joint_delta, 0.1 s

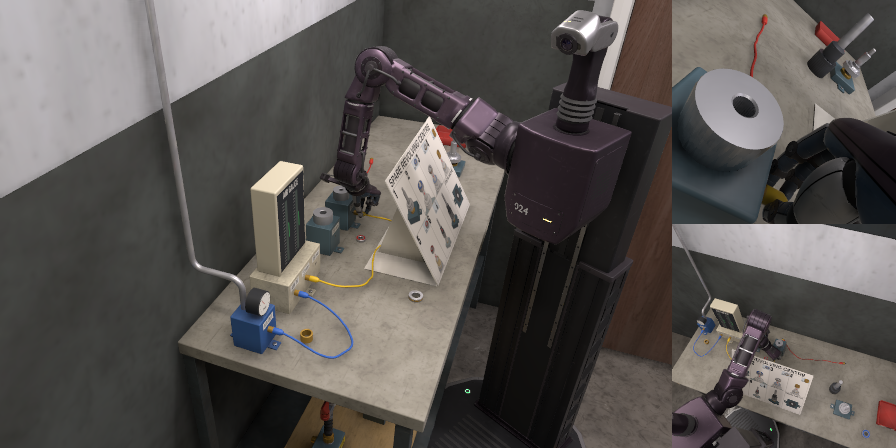R joints -33 124 -38 115 -79 50 -1, 153 -484 51, 0 0 -100, -96 -28 0, 6, tips 11 29 104, 24 47 105, 5 49 106, -9 36 47, -18 35 42. Torso joints 702. Base. Camera 1087 481 878, -55 -63 -54, -76 65 1

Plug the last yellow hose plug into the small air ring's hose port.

R504491508473529518480494t506534482i492483492m499481490r500500500l500500500 B500500500
